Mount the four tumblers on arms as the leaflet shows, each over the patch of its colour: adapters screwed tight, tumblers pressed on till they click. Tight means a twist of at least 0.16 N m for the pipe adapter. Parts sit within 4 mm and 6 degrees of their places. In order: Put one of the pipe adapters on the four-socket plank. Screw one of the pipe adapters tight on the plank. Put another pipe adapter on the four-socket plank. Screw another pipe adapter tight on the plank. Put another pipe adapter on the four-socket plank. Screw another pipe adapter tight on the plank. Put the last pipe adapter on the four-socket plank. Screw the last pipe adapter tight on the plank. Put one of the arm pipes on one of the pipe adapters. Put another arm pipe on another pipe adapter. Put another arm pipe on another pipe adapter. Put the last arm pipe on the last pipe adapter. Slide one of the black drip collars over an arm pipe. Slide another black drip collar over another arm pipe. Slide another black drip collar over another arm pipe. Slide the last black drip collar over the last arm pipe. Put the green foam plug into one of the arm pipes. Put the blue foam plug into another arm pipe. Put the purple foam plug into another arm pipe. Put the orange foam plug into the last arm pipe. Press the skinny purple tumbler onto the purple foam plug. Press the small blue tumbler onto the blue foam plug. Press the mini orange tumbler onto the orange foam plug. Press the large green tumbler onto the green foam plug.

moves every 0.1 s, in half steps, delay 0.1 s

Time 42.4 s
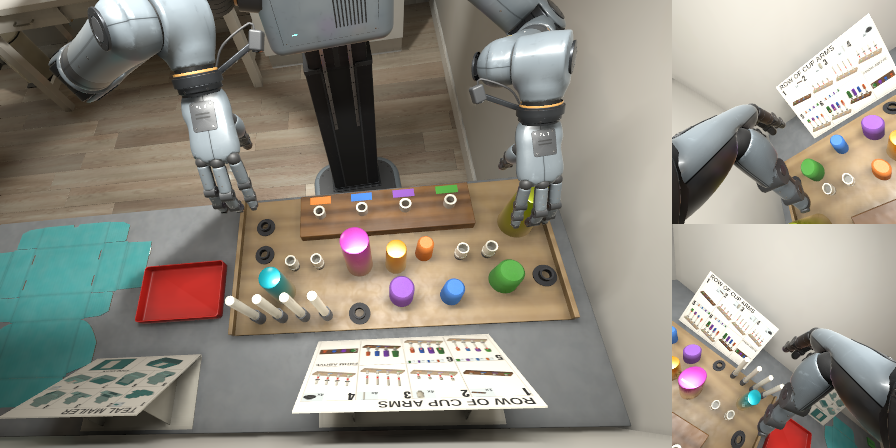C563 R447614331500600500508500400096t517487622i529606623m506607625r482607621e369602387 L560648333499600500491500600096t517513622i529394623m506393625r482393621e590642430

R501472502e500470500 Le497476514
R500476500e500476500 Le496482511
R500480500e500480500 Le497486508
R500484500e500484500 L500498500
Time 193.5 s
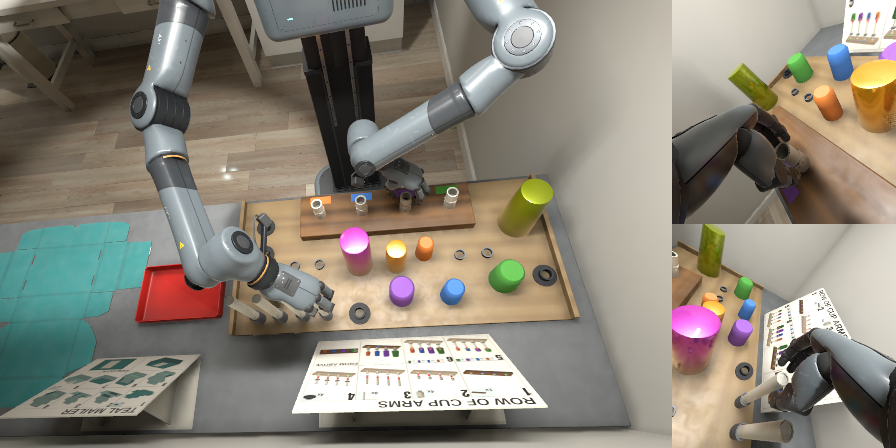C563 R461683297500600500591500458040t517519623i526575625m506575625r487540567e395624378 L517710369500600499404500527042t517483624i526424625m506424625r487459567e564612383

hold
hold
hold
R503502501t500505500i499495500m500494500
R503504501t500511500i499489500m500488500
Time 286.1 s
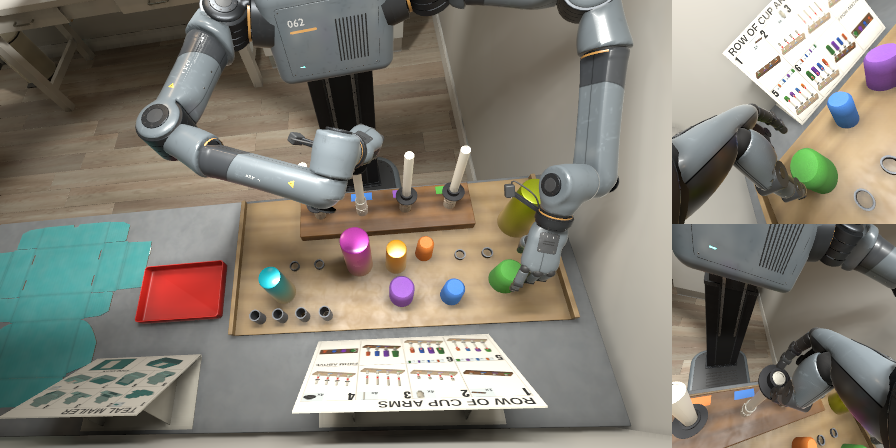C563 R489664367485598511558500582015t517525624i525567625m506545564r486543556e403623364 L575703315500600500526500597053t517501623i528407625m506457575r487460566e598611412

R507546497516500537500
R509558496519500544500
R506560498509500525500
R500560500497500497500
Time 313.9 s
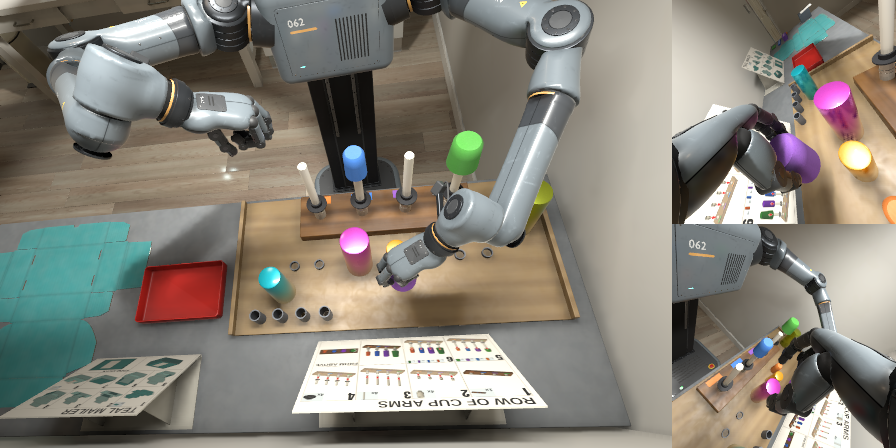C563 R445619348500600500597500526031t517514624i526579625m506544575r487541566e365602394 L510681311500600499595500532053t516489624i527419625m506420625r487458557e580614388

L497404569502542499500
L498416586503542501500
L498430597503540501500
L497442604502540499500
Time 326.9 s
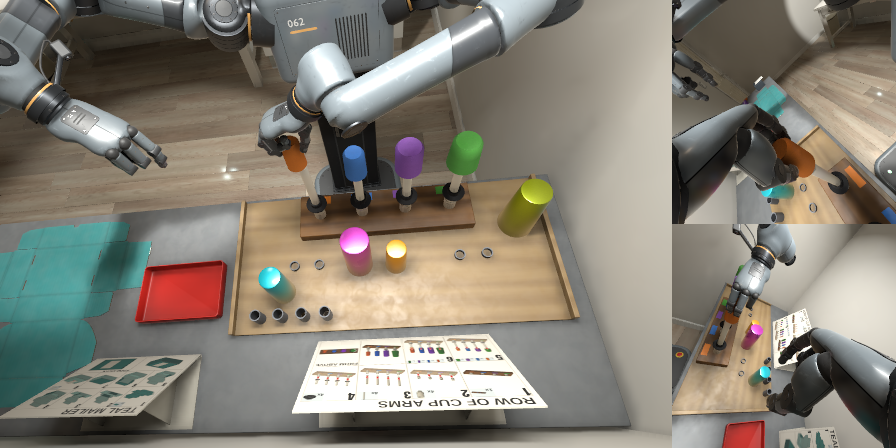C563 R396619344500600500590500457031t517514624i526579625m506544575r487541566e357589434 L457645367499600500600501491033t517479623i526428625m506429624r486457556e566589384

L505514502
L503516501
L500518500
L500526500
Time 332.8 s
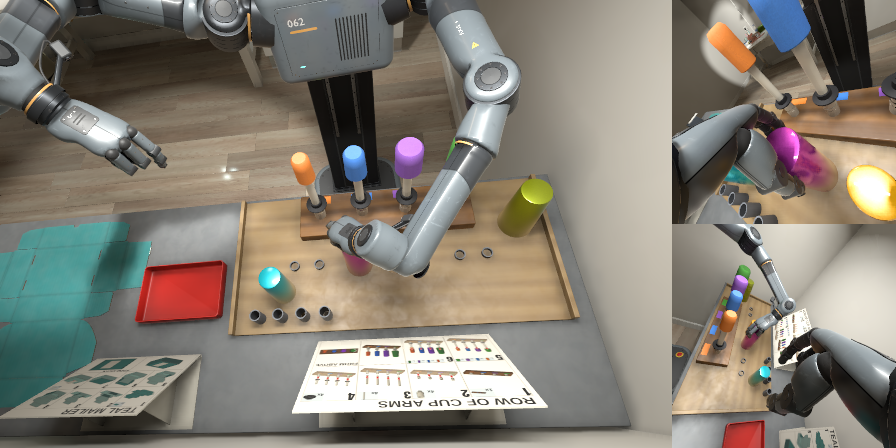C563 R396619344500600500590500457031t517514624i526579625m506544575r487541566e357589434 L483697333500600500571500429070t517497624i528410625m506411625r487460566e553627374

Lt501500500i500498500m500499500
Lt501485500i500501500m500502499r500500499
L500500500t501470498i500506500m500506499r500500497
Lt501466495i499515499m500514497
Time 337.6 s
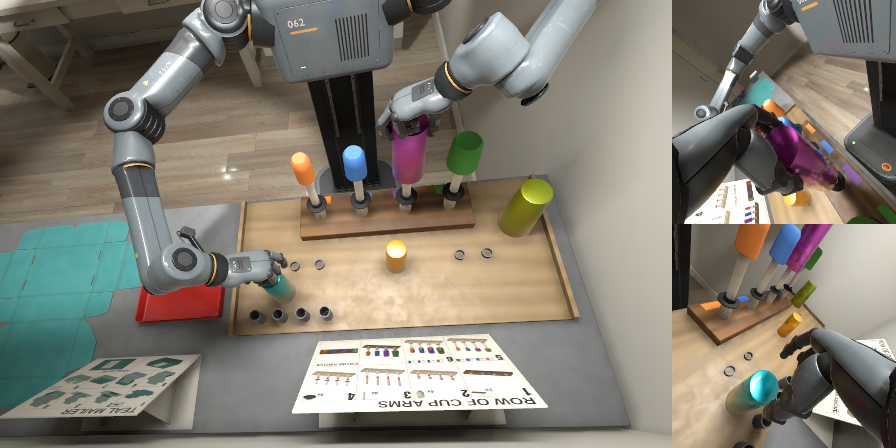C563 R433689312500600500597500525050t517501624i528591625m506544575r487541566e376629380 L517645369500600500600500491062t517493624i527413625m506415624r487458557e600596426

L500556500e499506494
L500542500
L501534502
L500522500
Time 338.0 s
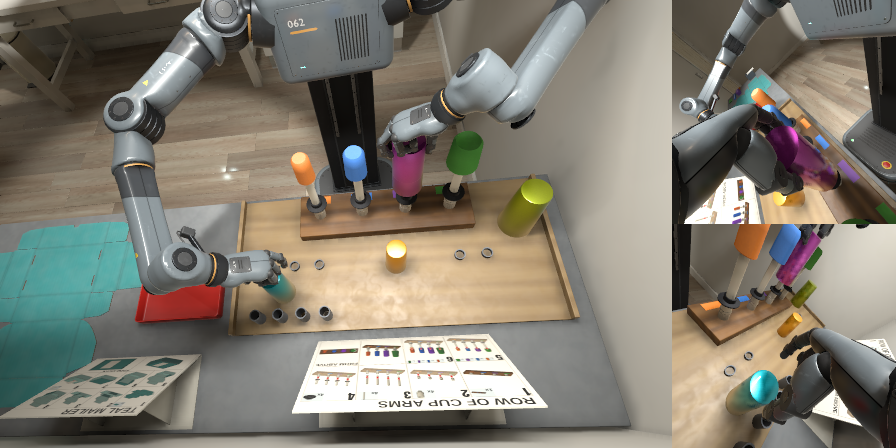C563 R433689312500600500597500525050t517501624i528591625m506544575r487541566e376629380 L517658369500600500600500491062t517493624i527413625m506415624r487458557e600598425

L501516502
hold
L502514499
hold
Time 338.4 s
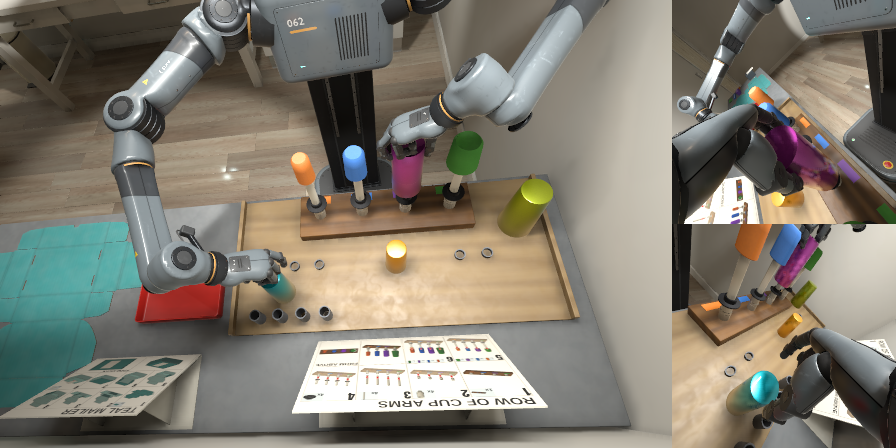C563 R433689313500600499597500525050t517501624i528591625m506544575r487541566e376629380 L517660369500600500600500491062t517493624i527413625m506415624r487458557e601599425

hold
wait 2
Rt500499500i500503500m500500504
Rt500494500i501507501m500505522
Rt500489499i501509500m500527542
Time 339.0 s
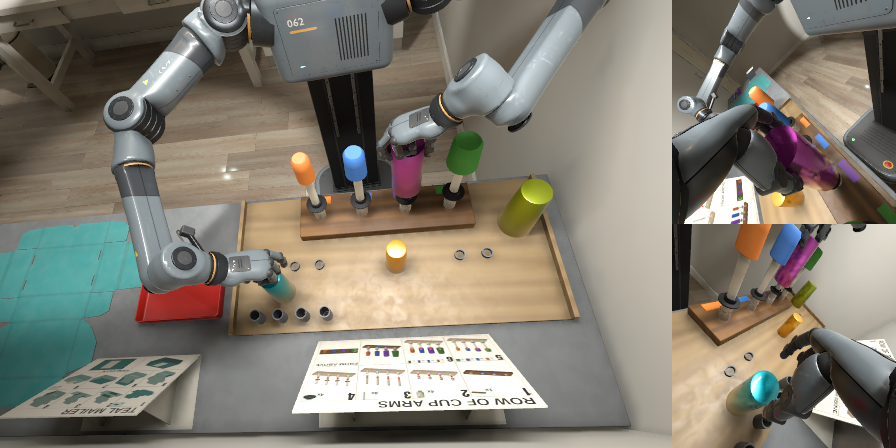C563 R433689313500600499597500525050t517501624i528591625m506544576r487541566e376629380 L517660369500600500600500491062t517493624i527413625m506415624r487458557e601599425

Rt500488498i501508499m500552542
Ri501508498m500554524
Rm500534506
Rm500516500
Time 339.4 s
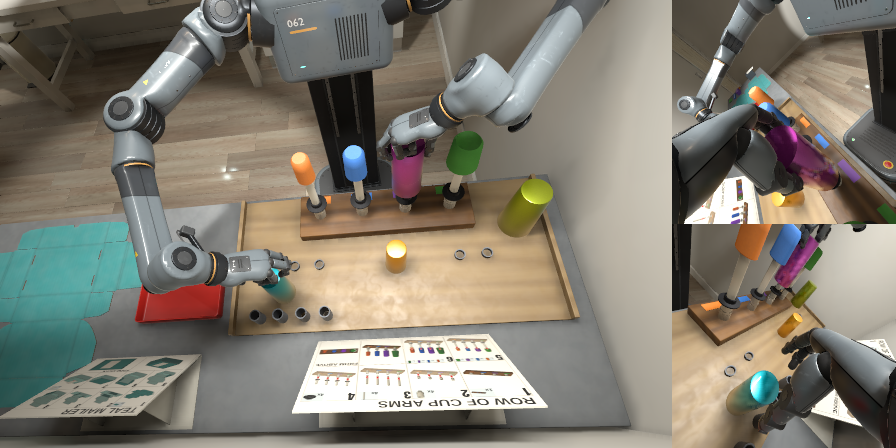C563 R433689313500600499597500525092t517489622i529603624m506591625r487541566e376629380 L517660369500600500600500491062t517493624i527413625m506415624r487458557e601599425

hold
hold
hold
hold
R499514503t500511502i499491502m500496500 L502510499t501482499i499509500m500509499
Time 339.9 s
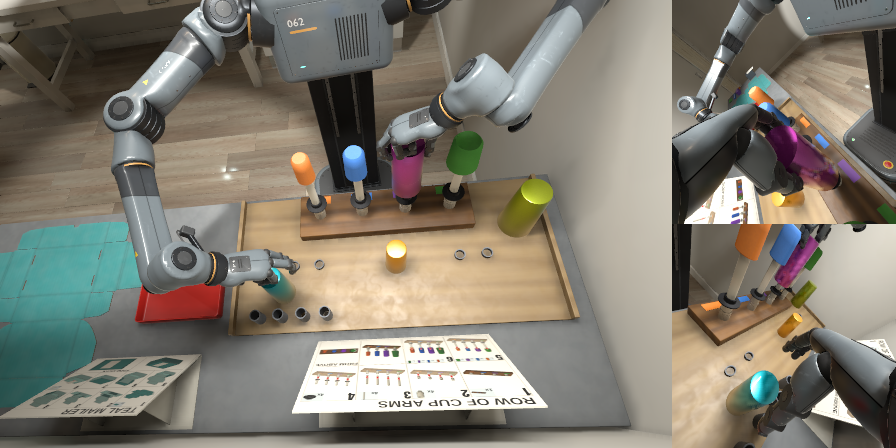C563 R433689313500600499597500525096t517487622i529606623m506606625r487541566e376629380 L517660369500600500600500491062t517493624i527413625m506415624r487458557e601599425

R497530508500498500500i499486502m500490500 L502504499t500498500i500501500m500501500
R496546506t500509501i499493501m500489500 Lt500501500i500499500m500499500
R499550503t500505500i500497499m500490499 Lt500501500i500498500m500498500
R500550500502500499500t500503500i500498500m500496500 L503504501t500501500i500498500m500498500
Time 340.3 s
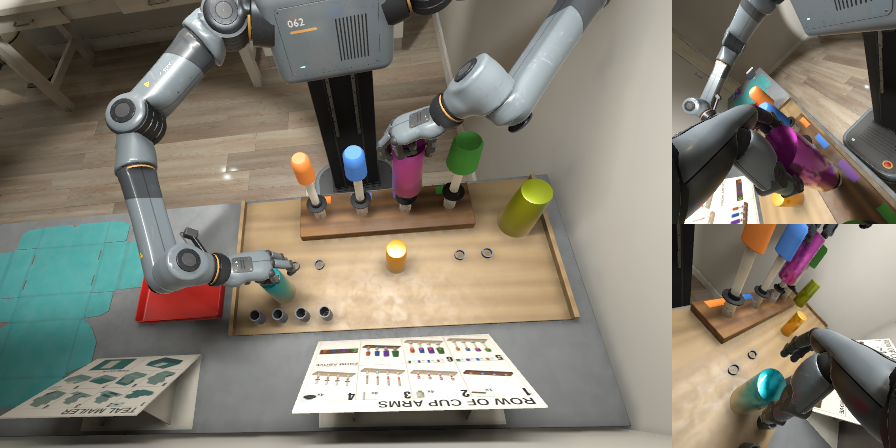C563 R432694314500600499597500526082t517498624i528594625m506597625r487541566e376631381 L517660369500600500600500491066t516495623i527412625m506414624r487458557e601599425

R500544500t500501500i500499500m500501500 Lt500502500i500497500m500498500
R500532500t500506500i500498500m500498500 Lt500508500i501493500m500493500r500501503
R501522502t500501500i500499500m500498500 Li501492500m500491500
R501512502t500503500 Li500496500r500502506
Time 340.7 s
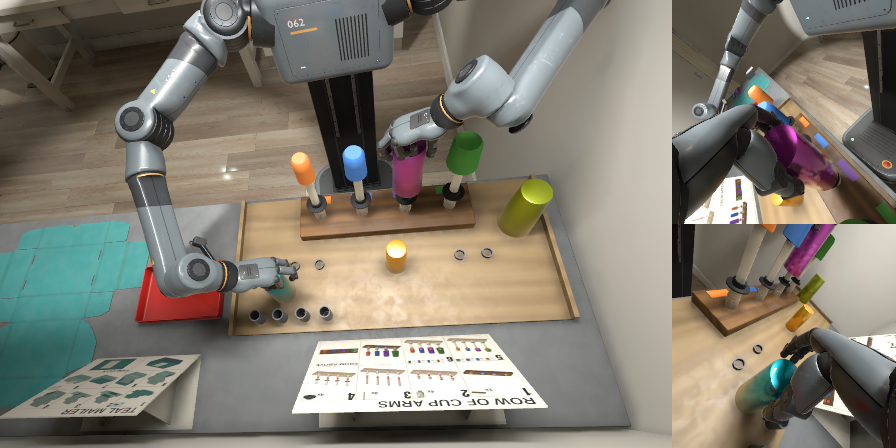C563 R432703314500600500597500526076t517502624i528593625m506594625r487541566e378636380 L517660369500600500600500491073t516499623i528408625m506410624r487458557e601599425

Rt500498500 Lt501501500m500497500r500501506
Lr500500506
hold
hold
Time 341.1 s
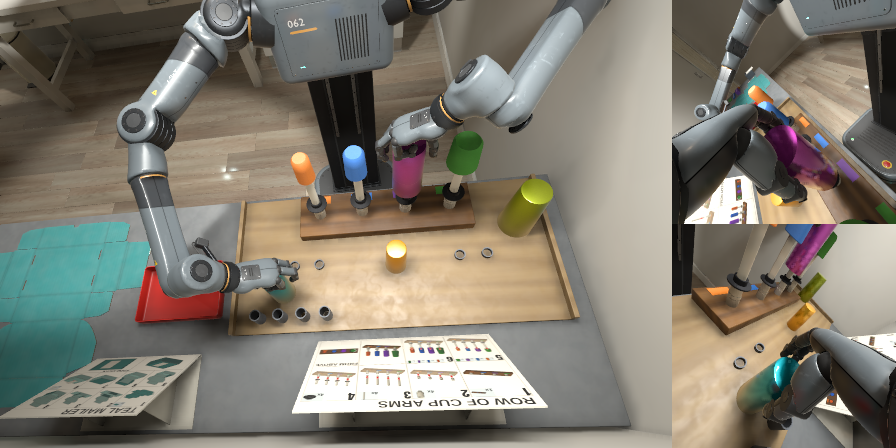C563 R432705314500600500597500526074t517502624i528592625m506592625r487541566e378636380 L517660369500600500600500491084t517504623i528403625m506403624r487460565e601599425

hold
R497500499t500501500m500499500
R497502499t500506500i500495500m500493500
Rt500511500i499490500m500488500
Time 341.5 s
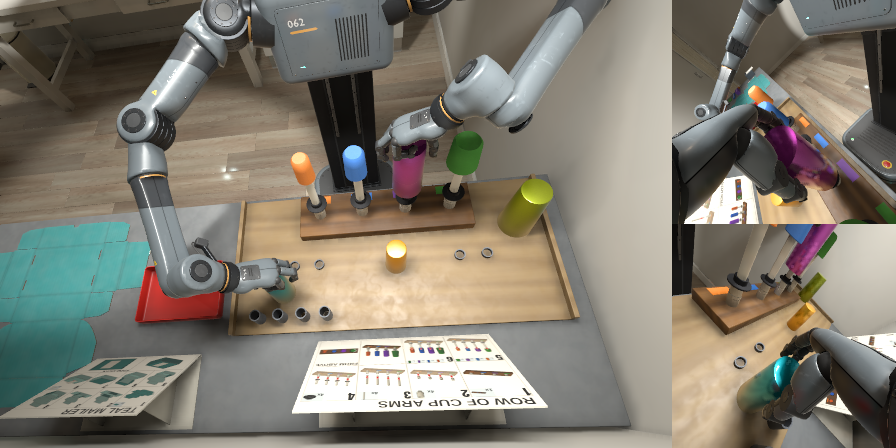C563 R432705314500600500597500526073t517502624i528592625m506591625r487541566e378636380 L517660369500600500600500491084t517504623i528403625m506403624r487459566e601599425

Rt500511500i499490500m500488500
Rt500510500i499490500m500488500
Rt500496500i499489500m500489500
Rt500499500i500496500m500499500
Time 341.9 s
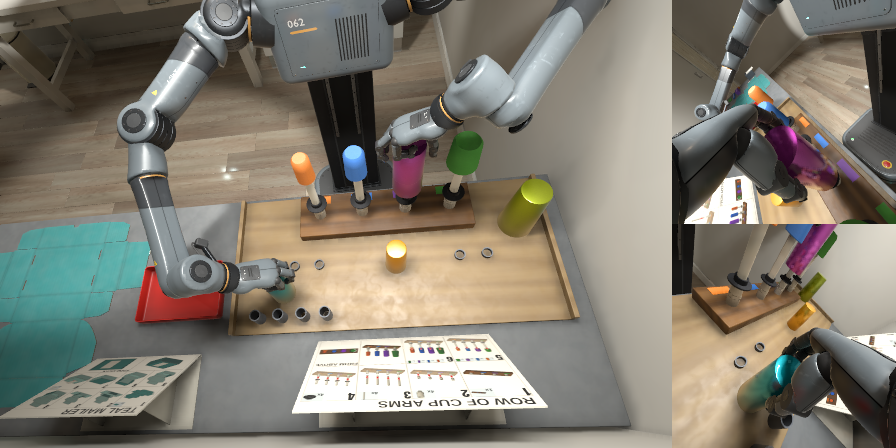C563 R432705314500600500597500526052t517511624i527580625m506579625r487541566e378636380 L517660369500600500600500491084t517504623i528403625m506403624r487459566e601599425

Rt501514499m500497498r500500499
Rt502529496i500496499m500493497r500500497
Rt502535493i499488498m500486496
R500496500t502531493i499486497r500500497 L500496500
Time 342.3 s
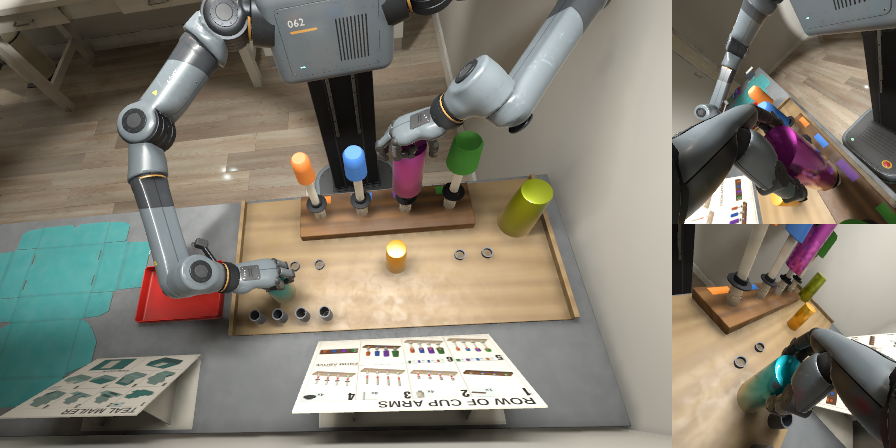C563 R432705314500600500597500526051t517512624i527580625m506579625r487541564e378636380 L517660369500600500600500491084t517504623i528403625m506403624r487459566e601599425

R501480502t502533493i499483497m500481495r500500497 L500478500
R501458502t503532493 L500454500
R500432500r500500497 L498430501
R499412503 L497410499
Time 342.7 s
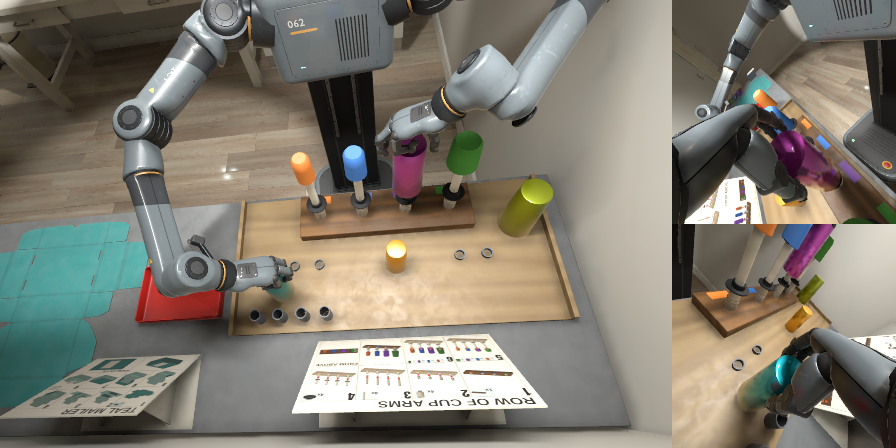C563 R432700314500600500597500526050t516512624i526579625m506578625r487541561e377634381 L517654369500600500600500491084t517504623i528403625m506403624r487459566e600598425

R499392503t504533492m500482495r500501497 L496396486
R499384503 L493392468
R500378500 L484408439e474480439
R500380500r500501499 L479434411e463482420
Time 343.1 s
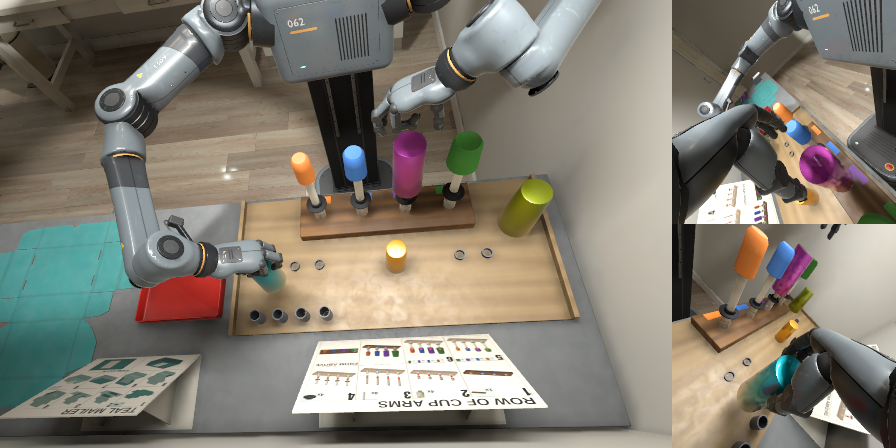C563 R432676314500600500597500526050t517513624i526579625m506578625r487542558e374625382 L516632363500600500600500491084t517504623i528403625m506403624r487459566e599594423

R500380500 L475468393
R498382501 L474500389
R499378503 L475538397
R502378504 L480570413
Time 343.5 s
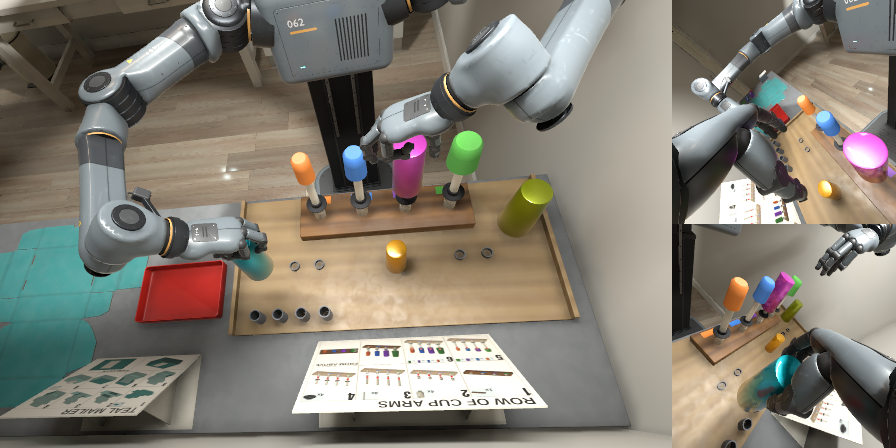C563 R432651314500600500597500526050t517513624i526579625m506578625r486543557e374615381 L511627341500600501600500491084t517504623i528403625m506403624r487459566e589592404

R509376511500498500500 L487600440
R520384522 L494616466
R539398540 L500624485
R558414558e501462508 L502626495
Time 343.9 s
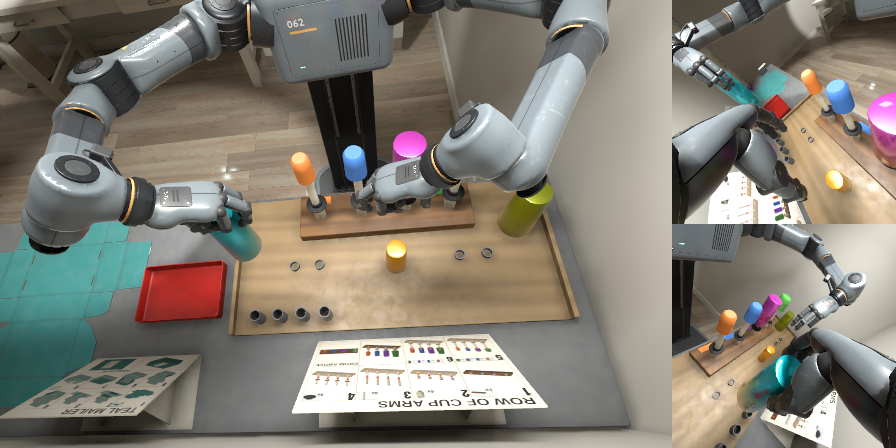C563 R434625316501600500597499526050t517513624i526579625m506578625r486543557e376606380 L508648329500600501600500490084t517504623i528403625m506403624r487459566e583600393

R572440571 L503626501e505542496
R580462579 L501620502498498501500
R586480582 L500614500
R586492582500500500500 L500602500
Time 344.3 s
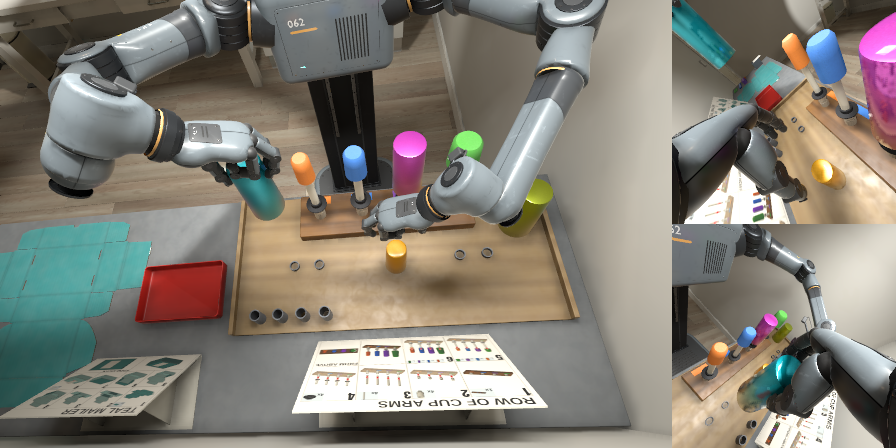C563 R451614332500600500597500526050t517513624i526579625m506578625r486543557e376600381 L508675329500600501600500491084t517504623i528403625m506403624r487459566e583610392

R586498582 L502586499
R588500586 L501572502
R588500586502502499500 L500550500
R587502584 L501534502
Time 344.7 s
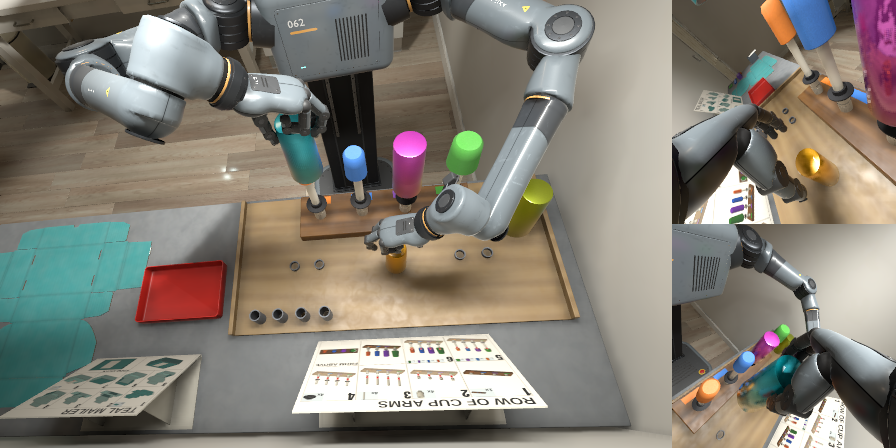C563 R469613350500600499597500526050t517513624i526579625m506578625r486543557e377598381 L508692329500600500600500491084t517504623i528403625m506403624r487459566e582619390

R581508576 L500516500
R571516567 L500506500
R550532546
R530544528
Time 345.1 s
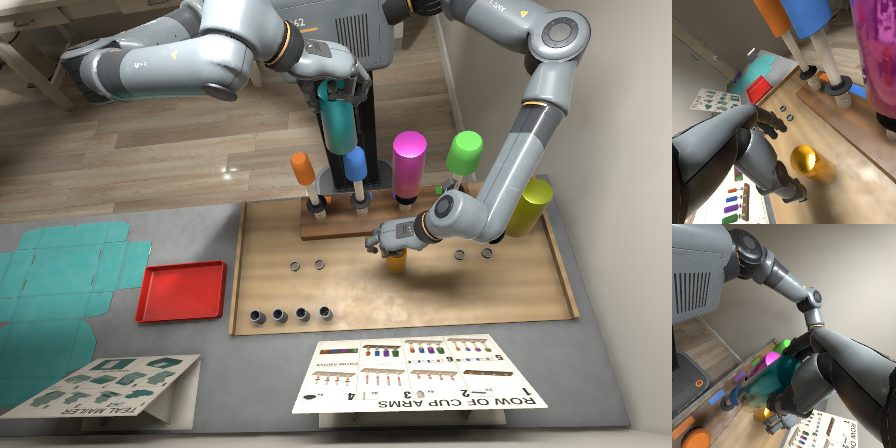C563 R485615365500600500597500526050t517513624i526579625m506578625r486543557e383596377 L508695329500600500600500491084t517504623i528403625m506403624r487459566e582621390

R514544511
R503532503
R500516500
R500504500
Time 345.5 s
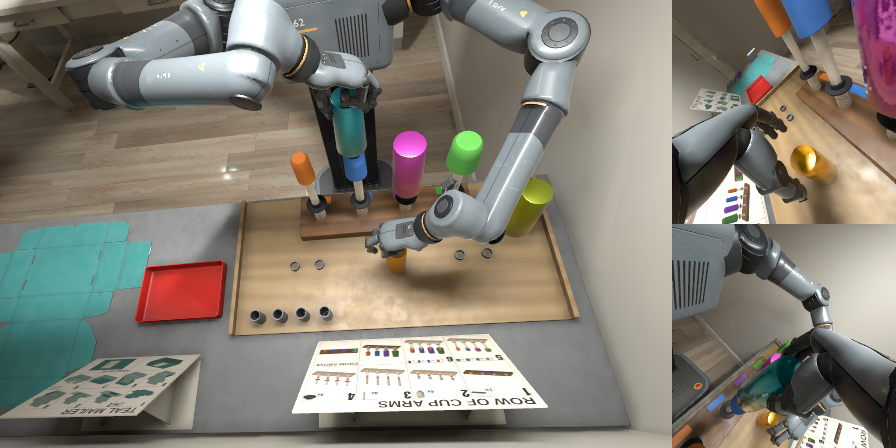C563 R488624368500600500597500526050t517513624i526579625m506578625r486543557e384598376 L508695329500600500600500491084t517504623i528403625m506403624r487459566e582621390

hold
hold
R500502496
R501506493
R503510492
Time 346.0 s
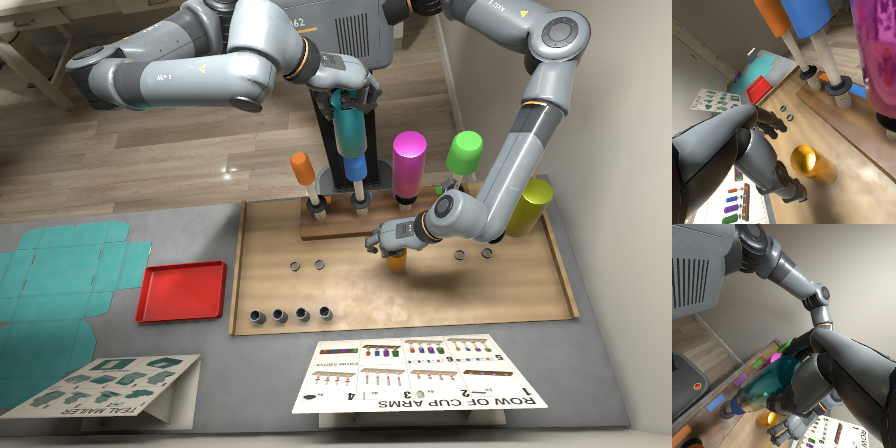C563 R488624367501600500597499526050t517513624i526579625m506578625r486543557e384599376 L508695329500600500600500491084t517504623i528403625m506403624r487459566e582621390

R502514495
R501520497
R500524500
R500532500
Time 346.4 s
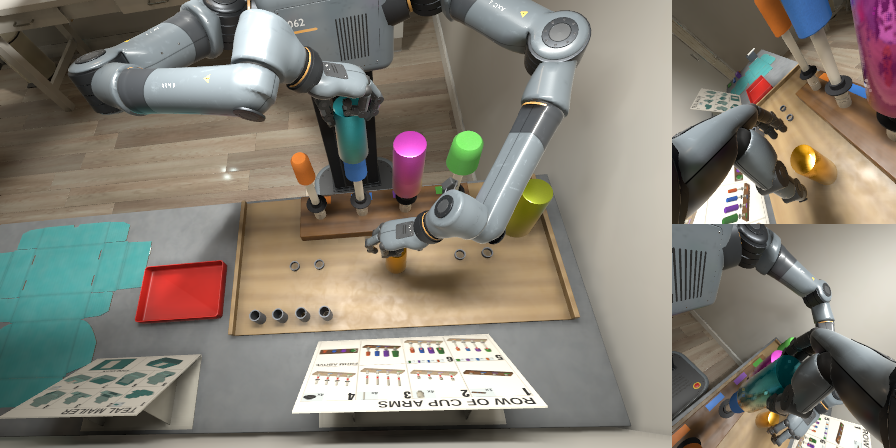C563 R489627366500600500597500526050t517513624i526579625m506578625r486543557e384600375 L508695329500600500600500491084t517504623i528403625m506403624r487459566e582621390

R500542500
R500554500
R500566500
R500574500
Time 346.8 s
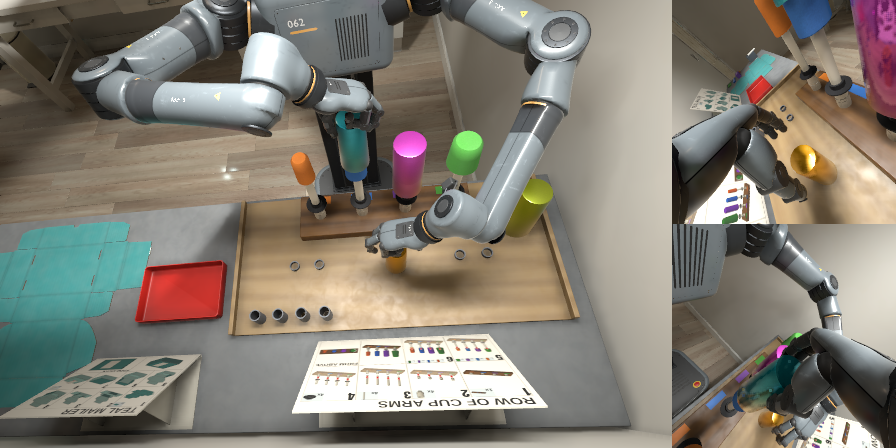C563 R489637366500600500597500526050t517513624i526579625m506578625r486543557e383604375 L508695329500600500600500491084t517504623i528403625m506403624r487459566e582621390

R498574501
R498568501
R500558500
R500546500
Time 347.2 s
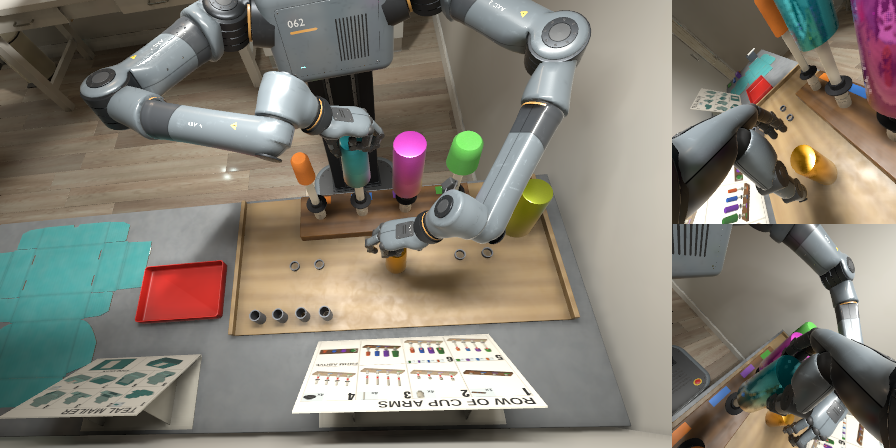C563 R488652366500600500597500526050t517513624i526579625m506578625r486543557e381610375 L508695329500600500600500491084t517504623i528403625m506403624r487459566e582621390

R500536500
R500524500
R500514500
R500512500
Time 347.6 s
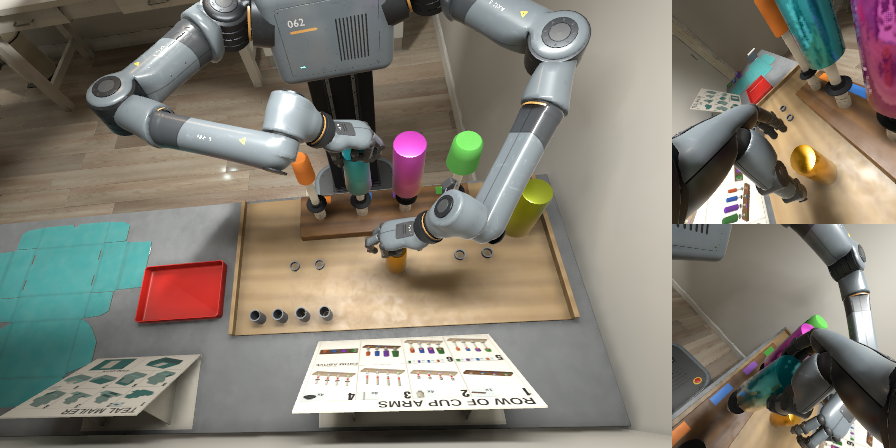C563 R489660366501600500597499526050t517513623i526579625m506578625r486543557e381614375 L508695329500600500600500491084t517504623i528403625m506403624r487459566e582621390

hold
hold
hold
R497508499t501517498i499492499m500491498 L501518506t500494500i500504500m500505500
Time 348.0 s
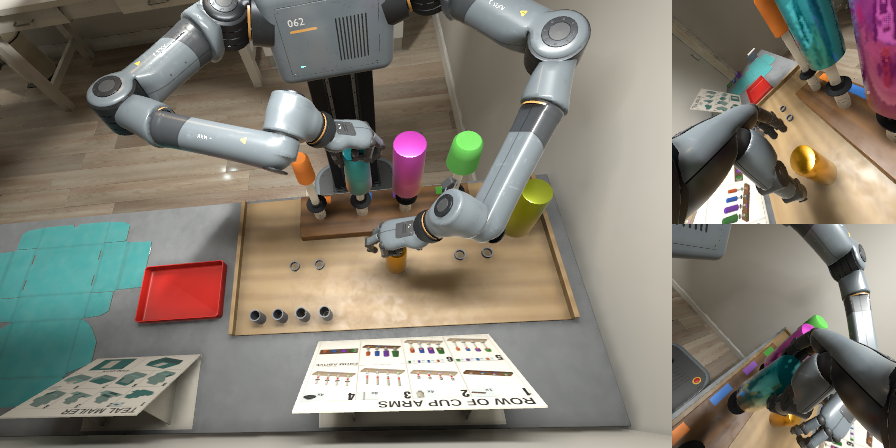C563 R489660366501600500597499526050t517513623i526579625m506578625r486543557e381614375 L508695329500600500600500491084t517504623i528403625m506403624r487459566e582621390

R497504499t500501500i500500501m500499500 L501538513
R497502499t500499500i500501500m500501500 L502554510t500495500i500504500m500505500
Rt500499500i500502500m500502500 L502556504t500496500i500504500m500504500
Rt500499500i500502500m500502500 L500548500499500498500t500498500i500499500m500501500
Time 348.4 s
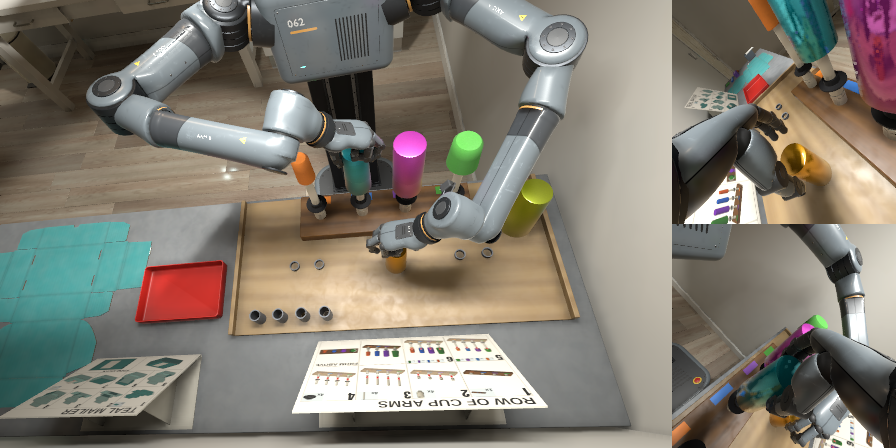C563 R489660366501600500597499526053t517510623i527580625m506579625r486543557e381614375 L508702331500600500600500491073t517498624i528407625m506408624r487459566e582624390

R500502500t500498500i500503500m500502500 L500532500t500492500i500502500m500503500r500500499
Rt500493500i501507500m500508500r500499504 L500516500t499499500m500501500r500500501
Ri501507500m500508500r500498506 Lt500496500i500502500m500503500r500501500
Rt500496500r500498507 Lt500503500i500501500m500500501r500500501
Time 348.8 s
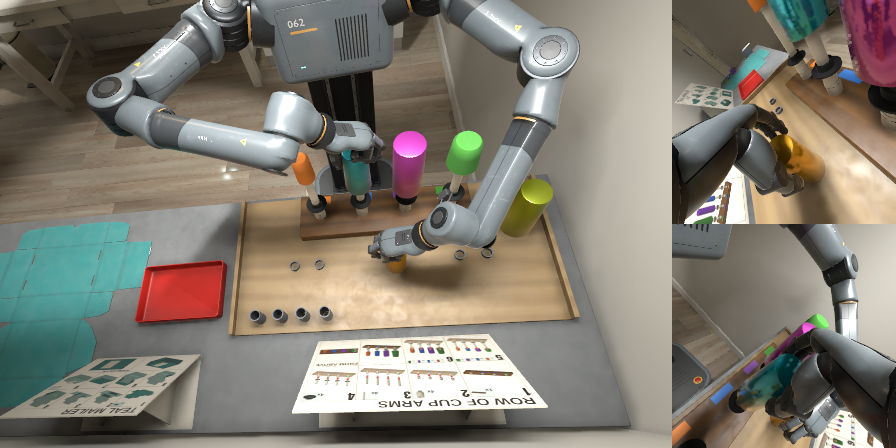C563 R489661366500600500597500526060t516507623i527584625m506583625r487542558e381614375 L508710331501600500600499491065t517493624i528410625m506411624r487459566e581628389

Rt501500500r500499505 Li500501500m500499500
Rt500501500r500500504 Lm500499500
Rt500501500
hold
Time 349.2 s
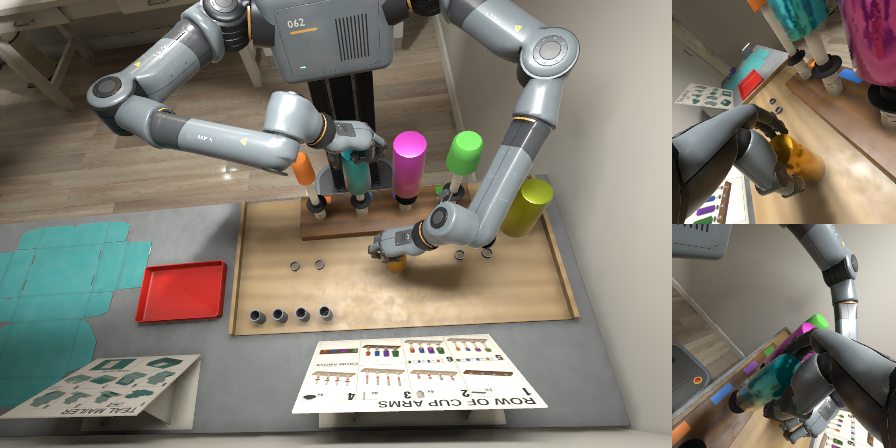C563 R489660366500600500597500526069t517504623i527589625m506589625r487540565e381614375 L508710331500600500600499491067t517495624i527411625m506411625r487460567e581628389

hold
hold
hold
L500502500t500498500i500501500m500502500
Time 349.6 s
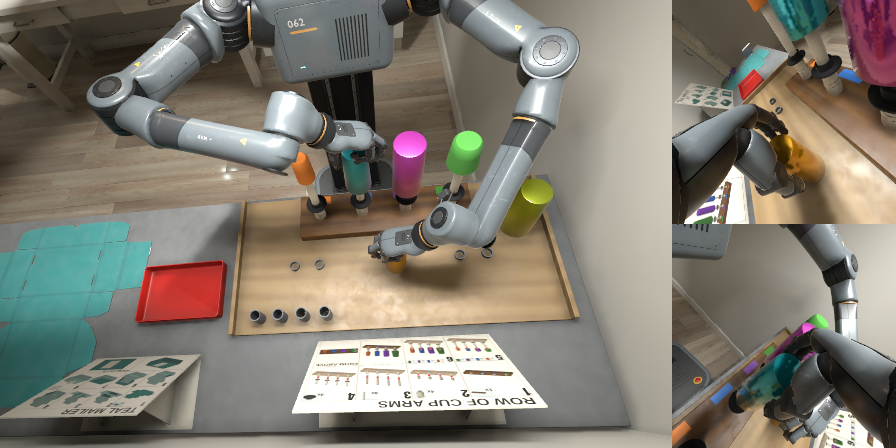C563 R489660366500600500597500526068t517504623i527589625m506589625r487541567e381614375 L508710331500600500600499491067t517495624i527411625m506411625r487460567e581628389

Lt500493500i499506500m500507500
Lt500488500i499511500m500512500
Lt500488500i499511500m500512500
Lt500490500i499511500m500512500
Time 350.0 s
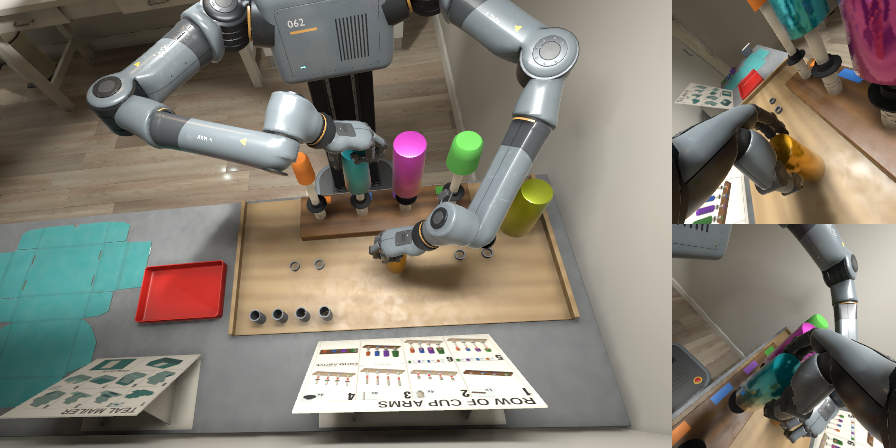C563 R489660366500600500597500526068t517504623i527589625m506589625r487541567e381614375 L509710331500600500600499491055t517489624i527417625m506418625r487460567e580628389

Lt500502500i499505500m500505500
Lt501490498i500504499m500504498r500500498
Lt502476495i499508498m500508496r500500497
Lt503467492i499513497m500512496r500500497
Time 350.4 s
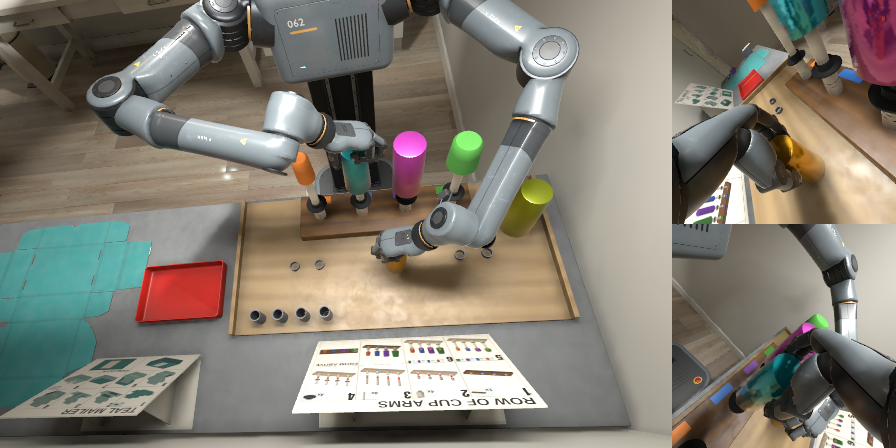C563 R489660366501600500597500526068t517504623i527589625m506589625r487541567e381614375 L508710331500600500600500491046t517487624i526424625m506425625r487460567e580628389

Lt502470493r500500497
Lt503469492i499517497m500517496r500500497
R498496501 L498496501t503469492m500517495r500500497
R500478500 L500480500r500500497
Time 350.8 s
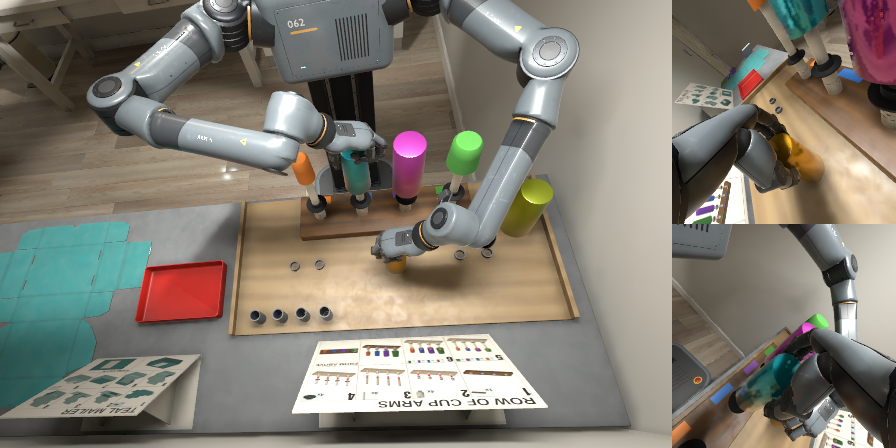C563 R489660366500600500597500526068t517504623i527589625m506589625r487541567e381614375 L509710331500600500600499491043t516483623i526423625m506424625r487459563e580628389

R501456502 L501460502
R498434501498502501500 L501436502r500499497
R492418501500506500500 L501416502
R474406496500512500500 L500396500
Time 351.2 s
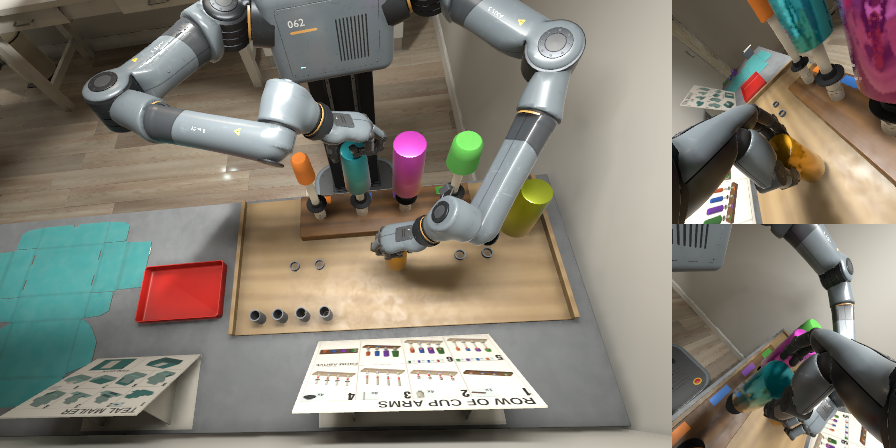C563 R488652366500600500597500525068t517504623i527589625m506589625r487541567e381610375 L509702331501600500600499491043t516484623i526424625m506425625r487459559e582624390

R453406488500516500500 L498386501r500499498
R428420479500518500500 L496380502
R406442474500520500500 L497378503
R393466470501522502500 L498378501501502502500
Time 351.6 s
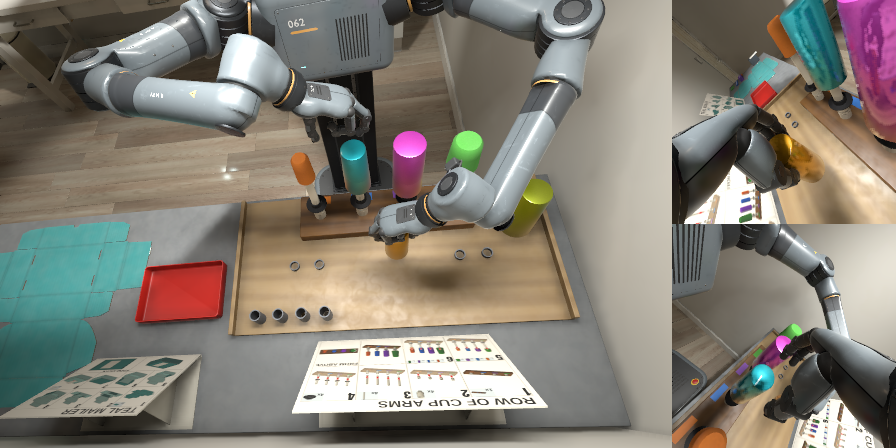C563 R479633363501600499599499514068t517504623i527589625m506589625r487541567e374602383 L509679331501600499600499491043t516484623i526424625m506425625r486458556e585613393

R390482467501522502500 L500378500e500450509
R389494465501522502500 L500380500e494448507
R389502465500524500500 L501380502
R387510466500524500500 L494380507
